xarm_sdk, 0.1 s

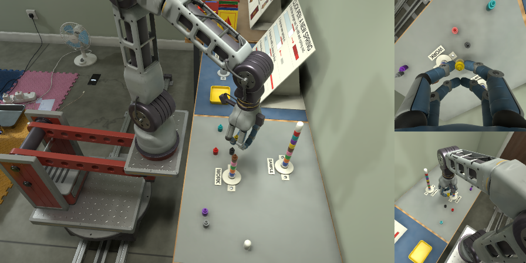R 625 -153 118, 1 1 -100, 59 81 1, 12, tips 18 -15 146, 18 14 146, -18 6 143, -18 -6 143. Camera 545 -725 771, -6 67 -74, 100 9 0
arm.set_servo_cartesian([625.1, -153.0, 118.1, 179.5, 0.1, 144.2])
arm.set_gripper_position(83)
arm.move_thumb(18.3, -14.6, 146.2)
arm.move_index(18.4, 13.7, 145.9)
arm.move_middle(-18.4, 6.3, 143.0)
arm.move_ring(-18.4, -6.2, 143.1)

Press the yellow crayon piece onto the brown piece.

arm.set_servo_cartesian([621.4, -189.6, 141.1, 180.2, 0.0, 140.7])
arm.set_gripper_position(0)
arm.move_thumb(18.3, -6.3, 143.2)
arm.move_index(18.4, 1.4, 141.3)
arm.move_middle(-18.4, 1.7, 141.1)
arm.move_ring(-18.4, -1.6, 141.2)
